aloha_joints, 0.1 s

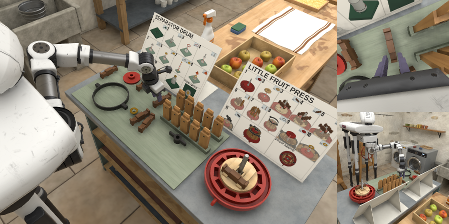R joints -72 101 100 112 91 66 -35, 730 126 69, 22 -3 -97, -12 -99 0, 27. Torso joints 682. Base. Camera 157 -489 931, 48 45 -75, 70 -71 2
[-1.251, 1.760, 1.744, 1.958, 1.586, 1.148, -0.602, 0.25, 0.682, 0.000, 0.000, 0.000]

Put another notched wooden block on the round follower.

[-1.242, 1.749, 1.759, 1.948, 1.601, 1.139, -0.612, 0.25, 0.682, 0.000, 0.000, 0.000]
